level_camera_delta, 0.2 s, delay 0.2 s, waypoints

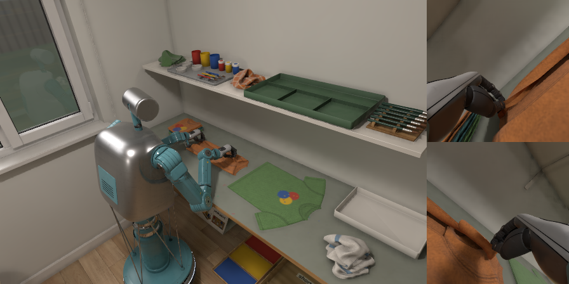R 26 1017 1469, 46 83 31, 70 -56 46, 0, tips 14 47 121, 21 54 124, 5 55 125. L -170 1045 1735, 40 83 38, -61 55 -56, 0, tips 16 -45 122, 21 -57 126, 2 -49 123. Base. Camera 1875, -5 52 85, 100 9 0

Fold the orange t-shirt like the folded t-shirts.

R497504497500501499500t506530482i498476487m500487493 L500501500500500499500t505467480i498529485m503507496 B500500500
